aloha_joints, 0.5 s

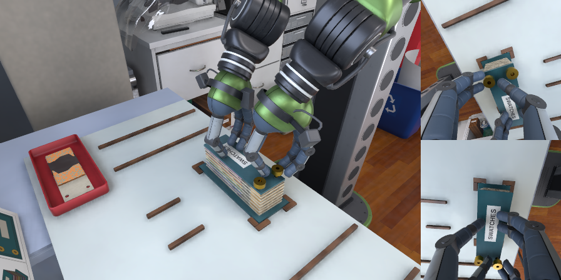R joints -46 15 58 -33 -44 -126, 463 117 95, 0 0 -100, -98 -18 0, 20, tips 0 -19 145, 12 18 146, -12 18 146. L joints 5 -10 88 26 -46 138, 442 219 100, -1 0 -100, 91 -41 -1, 22, tips 0 20 146, 12 -19 146, -12 -19 146. Torso joints 815. Base. Camera 749 465 446, -46 -66 -60, -81 59 -3
[0.088, -0.173, 1.539, 0.455, -0.800, 2.403, 0.17, 0.000, 0.020, 0.146, 0.012, -0.019, 0.146, -0.012, -0.019, 0.146, -0.806, 0.261, 1.012, -0.581, -0.760, -2.193, 0.16, 0.000, -0.019, 0.145, 0.012, 0.018, 0.146, -0.012, 0.018, 0.146, 0.815, 0.000, 0.000, 0.000]

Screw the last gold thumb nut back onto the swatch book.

[0.087, -0.174, 1.538, 0.454, -0.798, 2.399, 0.00, 0.000, 0.014, 0.145, 0.012, -0.014, 0.146, -0.012, -0.014, 0.146, -0.805, 0.262, 1.004, -0.584, -0.754, -2.189, 0.17, 0.000, -0.020, 0.146, 0.012, 0.018, 0.148, -0.012, 0.019, 0.147, 0.815, 0.000, 0.000, 0.001]
